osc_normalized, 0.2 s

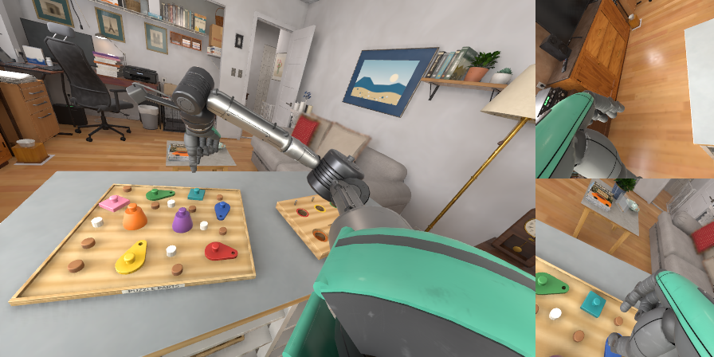R 562 -354 176, 1 0 -100, 68 -74 0, 18, tips 15 24 125, 16 70 126, 6 44 74, -10 40 66, -21 39 60. L 447 220 385, 0 0 -100, -100 0 0, 96, tips 15 12 123, 21 -106 124, 4 -106 125, -13 -107 122, -28 -104 102. Base. Head -55 20. Camera 178 -76 415, 43 -77 -47, -79 -57 21

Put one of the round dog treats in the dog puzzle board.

[0.000, 0.000, 0.000, 0.000, 0.000, 0.000, 1.00, 0.003, 0.058, -0.019, 0.006, -0.061, -0.019, 0.000, 0.001, -0.011, 0.000, 0.000, 0.000, -0.001, 0.000, -0.006, 0.000, 0.000, 0.000, 0.000, 0.000, 0.000, -1.00, 0.000, 0.000, 0.000, 0.000, 0.000, 0.000, 0.000, 0.000, 0.000, 0.000, 0.000, 0.000, 0.000, 0.000, 0.000, 0.000, 0.000, 0.000, 0.000, 0.000]
